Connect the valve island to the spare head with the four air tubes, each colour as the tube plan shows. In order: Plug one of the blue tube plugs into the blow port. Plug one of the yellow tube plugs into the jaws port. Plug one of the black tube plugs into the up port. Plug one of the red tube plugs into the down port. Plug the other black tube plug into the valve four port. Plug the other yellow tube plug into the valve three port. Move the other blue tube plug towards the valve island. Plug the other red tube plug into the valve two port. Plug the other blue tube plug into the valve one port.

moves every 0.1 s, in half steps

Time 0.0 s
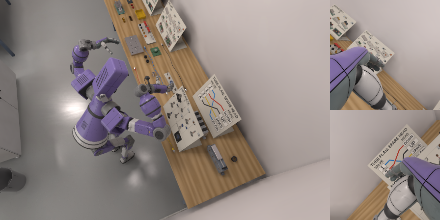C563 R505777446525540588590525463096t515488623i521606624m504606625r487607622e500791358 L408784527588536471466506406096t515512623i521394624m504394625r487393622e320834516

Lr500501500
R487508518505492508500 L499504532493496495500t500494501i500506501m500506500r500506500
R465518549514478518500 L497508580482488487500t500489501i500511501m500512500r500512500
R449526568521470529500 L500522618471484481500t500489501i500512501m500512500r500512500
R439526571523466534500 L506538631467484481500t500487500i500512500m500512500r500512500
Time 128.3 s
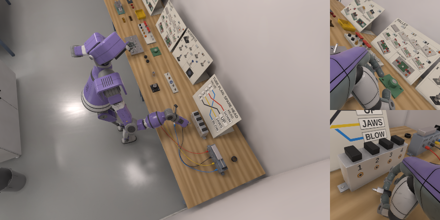C563 R549868407525591533578501438001t518534606i522556608m506545563r490543556e444840389 L439843582590544491490502401016t517475606i517431608m506457574r490460566e321816546

R528502397497554499500
R527502400496552501500
R531504405497552502500
R536504414497550502500
R542506441498536501500
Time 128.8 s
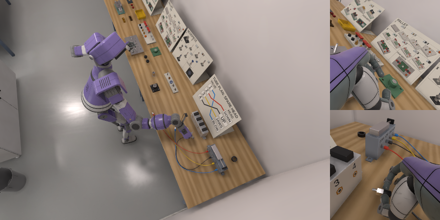C563 R558868381536592517542500409001t518534606i522556608m506545563r490543556e453838394 L439843582590544491490502401016t517475606i517431608m506457574r490460566e321816546

R547508483497518499500
R536506507
R518502509t503510494i499490494
Rt503509495i499491495
R501500502t502505497i498494497
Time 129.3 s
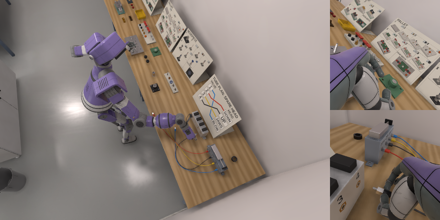C563 R564869380537592514537499407001t519534606i520556608m506545563r490543556e461835398 L439843582590544491490502401016t517475606i517431608m506457574r490460566e321816546

Rt501504498i500496498
hold
hold
hold
R509502503499500506500
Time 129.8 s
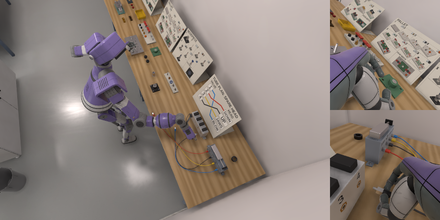C563 R564870381537592514537499407002t519534606i519557608m506545563r490543556e461835398 L439843582590544491490502401016t517475606i517431608m506457574r490460566e321816546

R519502507496500512500
R523500509496500515500
R522498507496500515500
R517498508
R513498506
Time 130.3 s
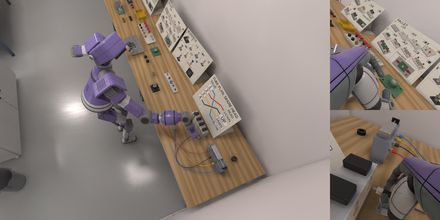C563 R569870383527596511538500407002t519534606i519557608m506545563r490543556e470829402 L439843582590544491490502401016t517475606i517431608m506457574r490460566e321816545

R511500505
R511500505
R512500507
R513500508
R514498510t500504498i501494497
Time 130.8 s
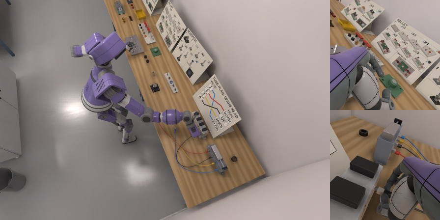C563 R571870384527596511537500407002t519534606i519557608m506545563r490543556e473827404 L439843582590544491490502401016t517475606i517431608m506457574r490460566e321816546

R515498512t500505498i501493497
R515498512t500506497i501492496
R515498512t502507497i502491496
R513498513t502508496i502490494
R513496516t503509496i502489494
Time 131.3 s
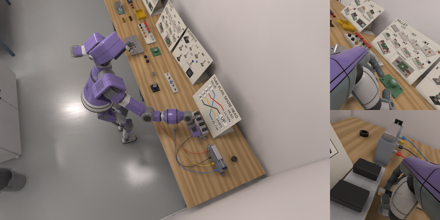C563 R573869384527596511537500407001t517535605i518557608m506545563r490543556e475825405 L439843581590544491490502401016t517475606i517431608m506457574r490460566e321816546

R513494516
hold
R507496510
R503500505
R498502501
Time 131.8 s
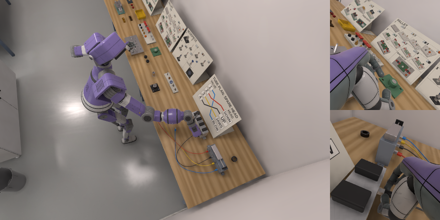C563 R573869384527596511537500407001t518535606i518557608m506545563r490543556e475825405 L439843582590544491490502401016t517475606i517431608m506457574r490460566e321816545

R496502498
R496502498
Rt501508496i502491495
Rt500504498i501494497
Rt500505497i502493496
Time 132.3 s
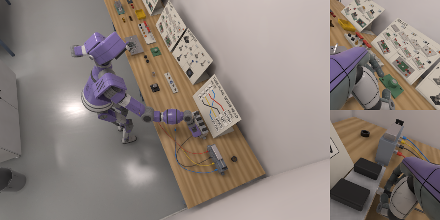C563 R573870384527596511538500407002t519534606i519557608m506545563r490543556e474826405 L439843582590544491490502401016t517475606i517431608m506457574r490460566e321816545

Rt500505498i501494497
R500500500t500502499i500498499
R501500502t500499500i499500500
Ri500501500
Rt500498500i500502500
Rt500497500i500502499
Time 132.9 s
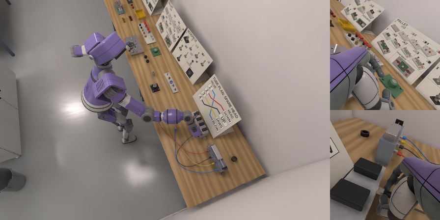C563 R573870384527596511538500407005t519533606i518559608m506545563r490543556e474826405 L439843582590544491490502401016t517475606i517431608m506457574r490460566e321816546

Rt500494500i499507499m500499502r500499502
Rt499491501i499510499m500499505r500499505
R499496498t498495501m500499506r500497506
R488474496t498498500m500500506r500498506e488504482
R472454494500494500500m500500506r500499505
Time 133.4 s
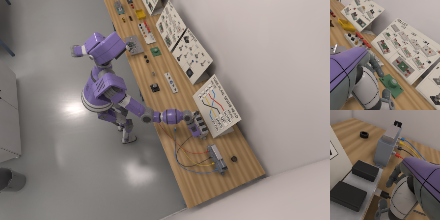C563 R571866384527596511538500407017t517525607i517569607m506544569r490540562e473826404 L439843582590544491490502401016t517475606i517431608m506457574r490460566e321816545

R451460502502478499500m500500505r500500504
R434480513504460499500
R427492520506450498500m500500502
R425496524506446498500
R427498524506446498500
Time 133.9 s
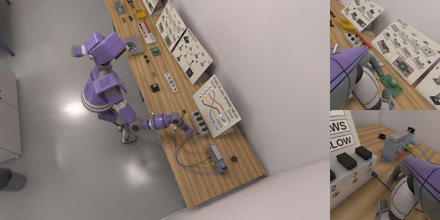C563 R553862389522595524571502429016t517525606i517569607m506544574r490540566e454835389 L439843582590544491490502401016t517475606i517431608m506457574r490460566e321816545

R427500527506446498500
R428500526506446498500
R427500527507446500500
R427500527506446498500
R427500527506446498500
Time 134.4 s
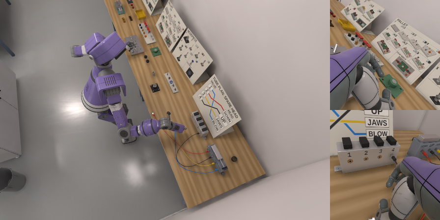C563 R533862396508593536596503471016t517525606i517569607m506544574r490540566e435835377 L439843582590544491490502401016t517475606i517431608m506457574r490460566e321816545

R428500526506446498500
R428500526507446500500
R428500526507446500500
R430502525506448498500
R430512528506452498500
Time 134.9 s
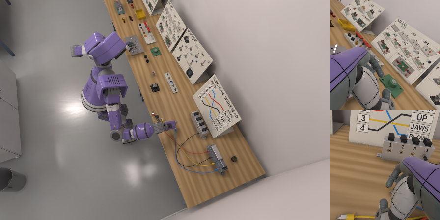C563 R513862404490591540598502519016t517525606i517569607m506544574r490540566e422831370 L439843582590544491490502401016t517475606i517431608m506457574r490460566e321816545

R428524529506456498500
R435532524504464499500
R448534520504474499500
R470522513503484501500
hold
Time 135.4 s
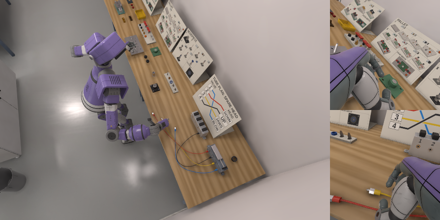C563 R499869409481590540590500543016t517525606i517569607m506544574r490540566e414832371 L439843582590544491490502401016t517475606i517431608m506457574r490460566e321816545

hold
R500500500
R501504502
R511520517500496500500
R521534532500492500500
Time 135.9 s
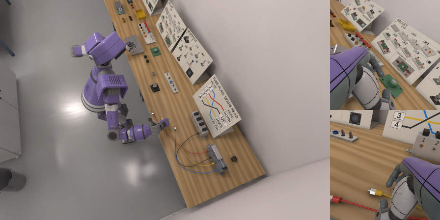C563 R501872411480590539589500545016t517525606i517569607m506544574r490540566e416833371 L439843582590544491490502401016t517475606i517431608m506457574r490460566e321816545

R518540531500492500500
R509538525500494500500t500503500i500498500
R499536520t500505500i500496500
R496528515i500496500
R497516507i500496500
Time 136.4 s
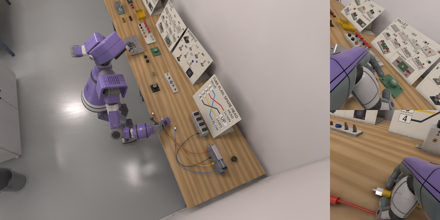C563 R502880417478590539588500548011t517529606i517566607m506544574r490540566e419836375 L439843582590544491490502401016t517475606i517431608m506457574r490460566e321816545

Ri500496500
R500504500t500502500i500495500
Rt500503500i500495500
Rt500504500i501495500
Ri501495500
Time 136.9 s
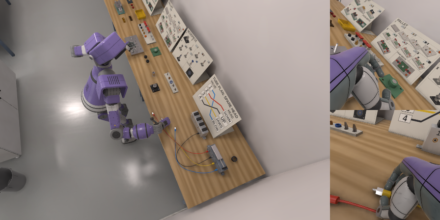C563 R502880417478590538588500548005t518531606i518559608m506544574r490540566e420836375 L439843582590544491490502401016t517475606i517431608m506457574r490460566e321816545

Rt500504500i501495500
Ri500495500
Rt500501499i500498499
Rt500506497i501494497m500500498r500500498
Rt501511495i502490494m500500497r500500497
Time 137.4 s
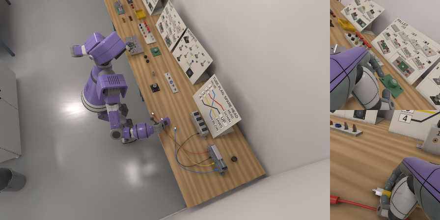C563 R502880417478590539588500548002t518533606i519556607m506544573r490540565e420836375 L439843582590544491490502401016t517475606i517431608m506457574r490460566e321816545

Rt501512495i502489494m500500497
Rm500500497r500500497
Rm500500497r500500497
Rm500500497
Rm500500497r500501497
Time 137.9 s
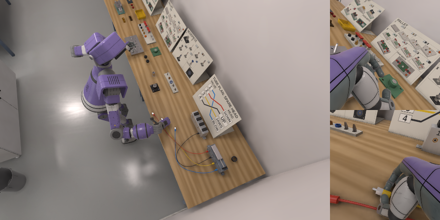C563 R502880417478590539588500548001t518534606i519556607m507544568r490540560e419836375 L439843582590544491490502401016t517475606i517431608m506457574r490460566e321816545

R500498500
R507478496499508498500m500500497r500501497
R515452490498518497500t500510495i502491495m500500497
R523440487498526494500t500506497i501494498r500501498
R529442483497534492500t500505497i501495498m500501497
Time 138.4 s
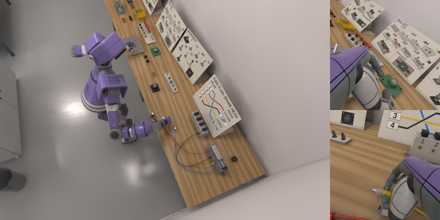C563 R506871415487591540594498535001t518534607i519556608m507544564r490542557e418835374 L439843582590544491490502401016t517475606i517431608m506457574r490460566e321816545

R539462476496542493500r500501499
R544484473496546493500t500506497i501493497r500501499e495522525
R548496471496548491500t500507496i501492496
R549500470493550490500t500509496i501491495
R549502470494552492500t501510495i502490494
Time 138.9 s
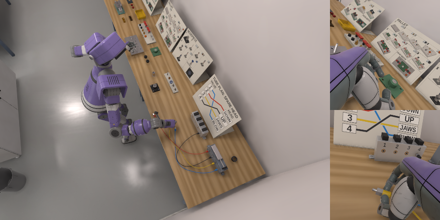C563 R520867407511593536599491491002t517534607i519556608m507545562r490543556e417840380 L439843582590544491490502401016t517475606i517431608m506457574r490460566e321816545

R549502472494552492500t501511494i502489494
R550504474493550490500
R550504474493550490500
R549504472494550492500t503511494
R551504471494550492500
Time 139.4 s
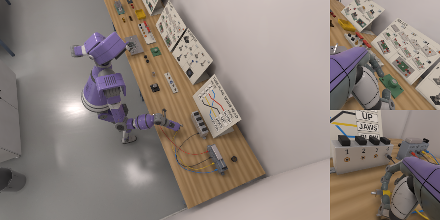C563 R534868398533592522583483447000t516534606i525554607m507545562r490543555e424849397 L439843582590544491490502401016t517475606i517431608m506457574r490460566e321816545

R552504473492552491500
R551504476493552493500
R551504478494550492500e559500559
R552504477493550493500e560488529
R556504480493546493500t504511494i496490493e569482521
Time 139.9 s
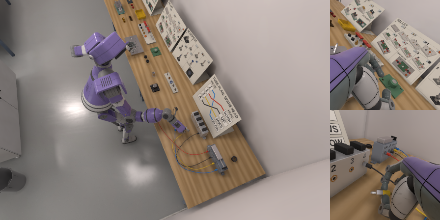C563 R549868391545589498549474417000t516534606i525554608m507545562r490543555e439851414 L439843582590544491490502401016t517475606i517431608m506457574r490460566e321816545

R559504485494540492500e575476530
R555506500497524495500e563478530
R547506512497510499500e549480520
R527506511e527488508
Rt504508496i497492495e509494503
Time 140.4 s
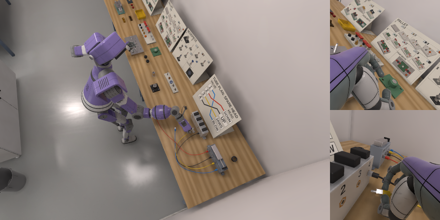C563 R560869391546588489535471411000t517534606i523555608m507545562r490543555e453846419 L439843582590544491490502401016t517475606i517431608m506457574r490460566e321816545

Rt503505497i497495497
hold
R500502500t501505498i501495498
Rt500505498
hold
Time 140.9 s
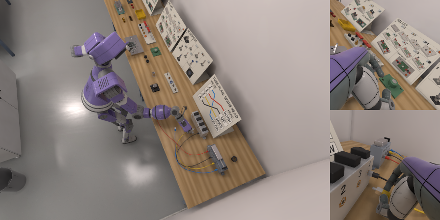C563 R560870391546588489535471411002t520534607i519556608m507545562r490543555e453845419 L439843582590544491490502401016t517475606i517431608m506457574r490460566e321816545

hold
R509500503497502509500
R519498507493506519500
R523496509491508523500t500506497i501494496
R520496508493506522500i501494497
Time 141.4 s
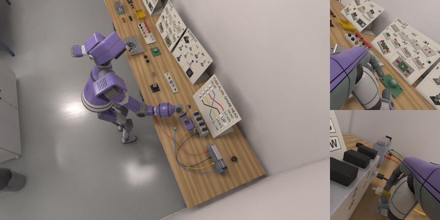C563 R563870392534593483535471411002t519534607i519556608m507545562r490543555e461841422 L439843582590544491490502401016t517475606i517431608m506457574r490460566e321816545

R516498506494504513500
R513498506t500505498
R512498504
R511500505
R512500507
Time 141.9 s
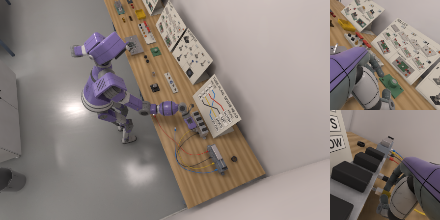C563 R566869393530594481535471411002t519533607i519556608m507545562r490543555e467837423 L439843582590544491490502401016t517475606i517431608m506457574r490460566e321816545

R513500508
R515500512t500506497i501494496
R517500515t501507497i501493496
R521498517t502508496i502491495
R522498519t501509495
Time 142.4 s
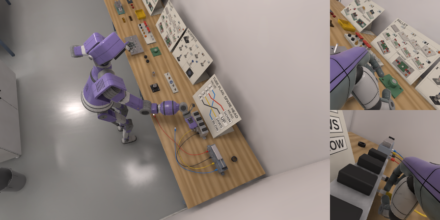C563 R568869394530594481535471411002t515534606i518557609m507545562r490543555e469835424 L438843581590543491490502401016t517475606i517431608m506457574r490460566e321816545

R516498513t503510495i502489494
R513498513t505511494i503487492
R512496511
Rt506511495
R510500508
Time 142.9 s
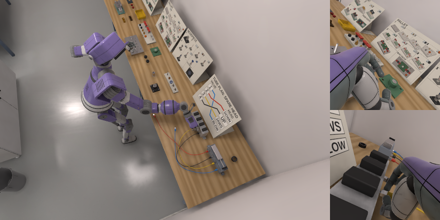C563 R568869395530594481535471411002t514534606i518558609m507545562r490543555e470834425 L438843581590544491490502401016t517475606i517431608m506457574r490460566e321816545

R507502503
R502504499
R499504496
R501504497
hold
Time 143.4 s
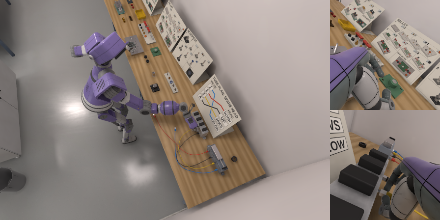C563 R568869394530593481535471411002t516534606i518557609m507545562r490543555e469835424 L439843582590544491490502401016t517475606i517431608m506457574r490460566e321816545

R501500502
hold
hold
R489500495
R477500491
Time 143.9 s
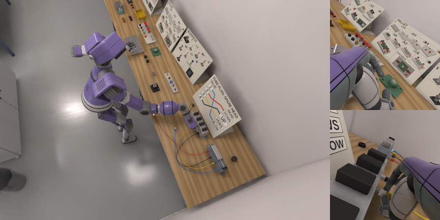C563 R567869393530593481535471411002t517534607i518557609m507545562r490543555e468836424 L439843582590544491490502401016t517475606i517431608m506457574r490460566e321816545

R471502488t503510495i502489494
R471500488t503506497i502492496
R471500488t502505498i501494497
R473500489
R483500492i501493496
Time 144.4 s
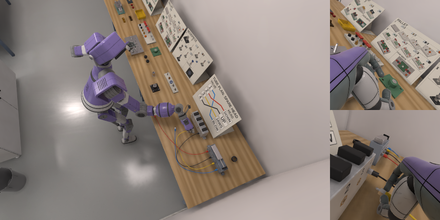C563 R560869391530593481535471411003t518533607i518557609m507545562r490543555e460841422 L439843582590544491490502401016t517475606i517431608m506457574r490460566e321816545

hold
hold
hold
R486498497507494500500
R472498497514486500500
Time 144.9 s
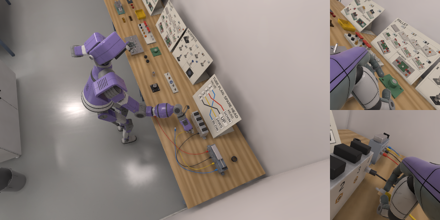C563 R557869390531594486538474411003t518533607i519557609m507545562r490543555e459843421 L439843582590544491490502401016t517475606i517431608m506457574r490460566e321816545

R472504502523476499500
R481512508529468497500
R487514509532466498500t501507497i501492495
R487516509532466498500t501508497i502491495
R490524507525474498500t501509496i502490494
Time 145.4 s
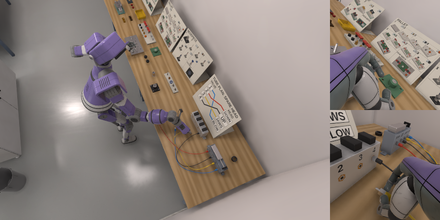C563 R552873393531593520562496422003t518533607i519557609m507545562r490543555e449847414 L439843582590544491490502401016t517475606i517431608m506457574r490460566e321816545

R493534504518482498500t501510495i502489493
R497536502t501509496i501490494
R500532500503498501500t501505497i501493496
R498520501t501505498
hold
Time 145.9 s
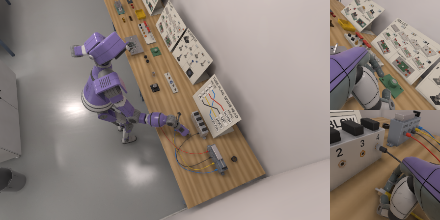C563 R551880394530591527566500425003t518533607i518557609m507545562r490543555e446848411 L439843582590544491490502401016t517475606i517431608m506457574r490460566e321816545

R500502500
hold
Rt500504498i501495497
Rt500501499i500498499
Rt500499500i500501500
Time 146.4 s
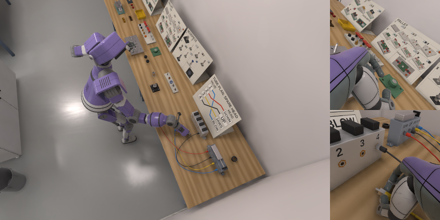C563 R551880394530591527566500425003t518533607i518557609m507545562r490543555e446848411 L439843582590544491490502401016t517475606i517431608m506457574r490460566e321816545

Rt500498500i500501500
Rt500497500i500502500
Rt500497500
Rt500494501i499507499m500499502r500499502
Rt499492502i499510499m500499506r500499505
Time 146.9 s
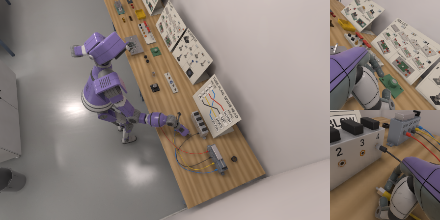C563 R551880394530592527566500425011t518528607i518562608m507544563r490542556e446848411 L439843582590544491490502401016t517475606i517431608m506457574r490460566e321816545

Rt499495500i499508499r500498507
Rt499499499m500500506r500498507
Rm500500506r500499505
Rr500499503
Rm500500504r500500502
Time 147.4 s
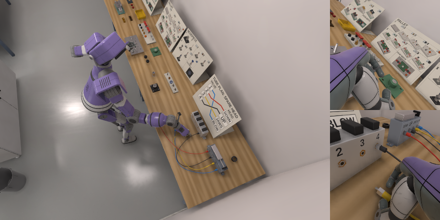C563 R551880394530591527566500425017t517525606i517569608m507544573r490540565e446848411 L439843582590544491490502401016t517475606i517431608m506457574r490460566e321816545

hold
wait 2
R497496499
R489478495
R481460493
R468450502e478506488
